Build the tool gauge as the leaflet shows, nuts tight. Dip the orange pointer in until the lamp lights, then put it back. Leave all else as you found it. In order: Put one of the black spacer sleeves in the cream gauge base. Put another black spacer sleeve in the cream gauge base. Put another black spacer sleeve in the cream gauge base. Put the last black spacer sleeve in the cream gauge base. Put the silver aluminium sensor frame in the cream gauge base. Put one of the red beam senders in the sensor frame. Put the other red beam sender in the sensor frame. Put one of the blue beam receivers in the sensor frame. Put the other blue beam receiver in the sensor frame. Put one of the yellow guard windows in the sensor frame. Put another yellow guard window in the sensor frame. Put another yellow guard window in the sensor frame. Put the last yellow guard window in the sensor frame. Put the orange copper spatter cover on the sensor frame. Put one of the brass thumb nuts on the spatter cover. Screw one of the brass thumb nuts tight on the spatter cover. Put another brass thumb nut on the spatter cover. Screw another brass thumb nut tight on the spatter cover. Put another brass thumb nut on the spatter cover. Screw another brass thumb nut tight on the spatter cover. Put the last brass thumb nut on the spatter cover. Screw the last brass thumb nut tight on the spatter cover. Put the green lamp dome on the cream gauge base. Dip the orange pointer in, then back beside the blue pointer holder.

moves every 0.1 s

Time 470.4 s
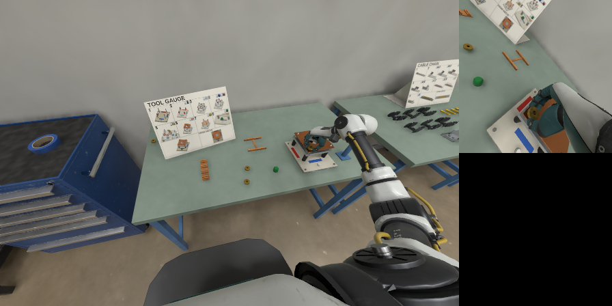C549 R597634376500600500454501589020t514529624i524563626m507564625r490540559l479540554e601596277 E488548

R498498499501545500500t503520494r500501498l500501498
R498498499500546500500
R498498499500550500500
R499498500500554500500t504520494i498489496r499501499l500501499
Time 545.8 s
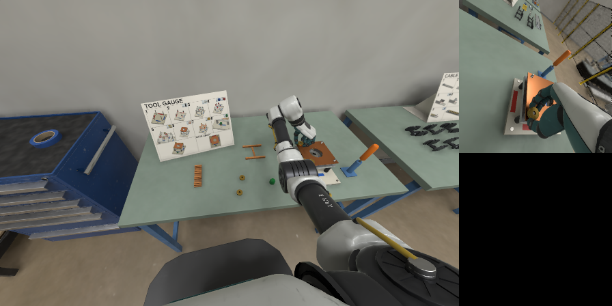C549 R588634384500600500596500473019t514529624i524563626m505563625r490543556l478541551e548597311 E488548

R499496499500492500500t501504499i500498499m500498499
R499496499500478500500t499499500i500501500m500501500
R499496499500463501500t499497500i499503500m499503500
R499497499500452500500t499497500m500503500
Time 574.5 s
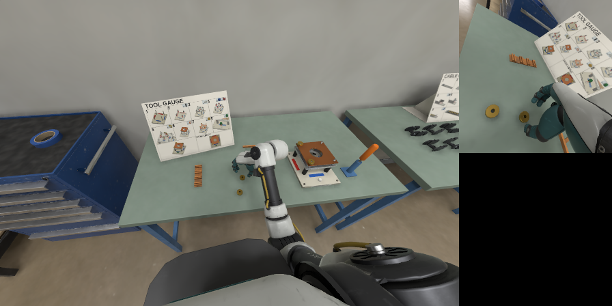C549 R514648351500600500414500552047t515516625i524577625m506578625r490540566l478539560e540631268 E488548

hold
hold
hold
R499498500
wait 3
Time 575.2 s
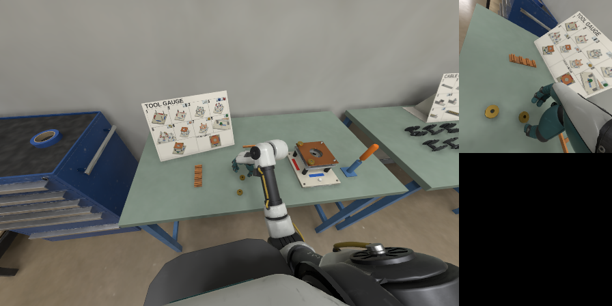C549 R514648351500600500414500552047t515516625i524577625m506578625r490540566l478539560e540631268 E488548

R499504500500495500500t500505500i500495500m500495500
R499510500499490500500
R499516500499489500500t500505499i500499500m500499500
R499519500500491500500t501515497i499495499m500495498r500501498l501501498
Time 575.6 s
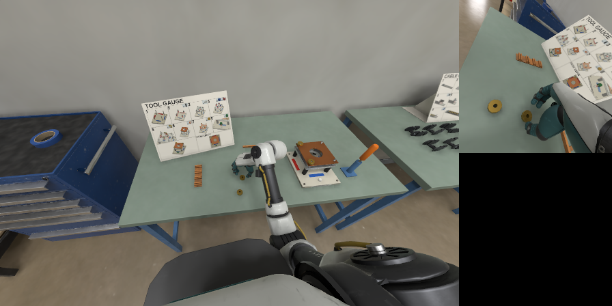C549 R514653351500600499409500541037t515522624i524574625m506574625r490540566l478539559e542630270 E488548

R499519499t500506499i500497500m500497499r500501500l501500500
R499515499500498500500t500510498i500493499m500493499r500500498l500500498
R499507499t499492501i501502500m500502501r500500501l500500501
R499503499l500500501
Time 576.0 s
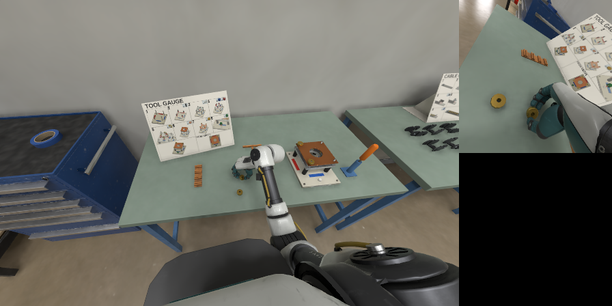C549 R514659351500600499408500538028t515527623i524570625m506570625r490540565l479539559e542630269 E488548

Rt499490502i500504501
Rt500496501
Rt500499500
R499493499
R499484499t500501500
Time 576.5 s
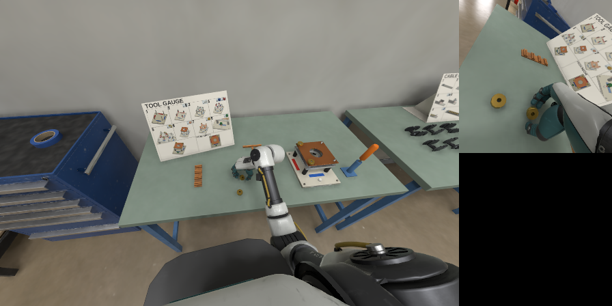C549 R514659351500600499408500538037t515521624i524573626m506572625r490541566l479539559e542630269 E488548

R499478499
R500476500
R500480500
R499485499
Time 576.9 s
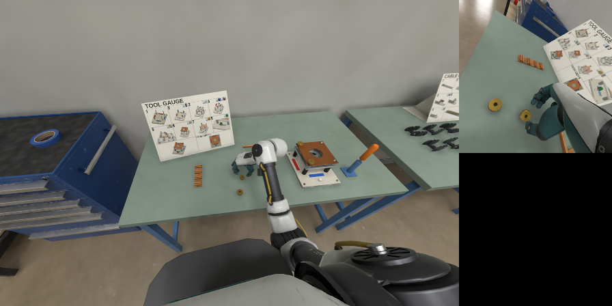C549 R514650351500600500408500538036t515521624i524573626m506572625r490541566l479539559e542630271 E488548

R499492499
hold
hold
hold
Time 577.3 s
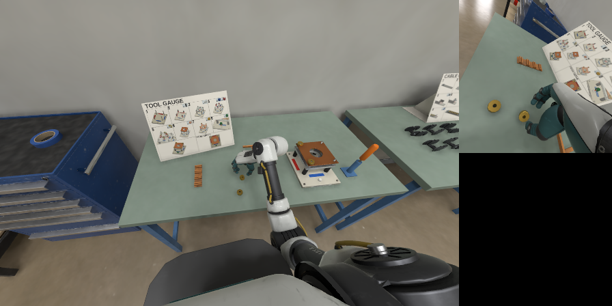C549 R514648351500600499408500538036t515521624i524573626m506572625r490541566l479539559e542629272 E488548

R492504501
R485509503501500500500
R484511504
R488509503
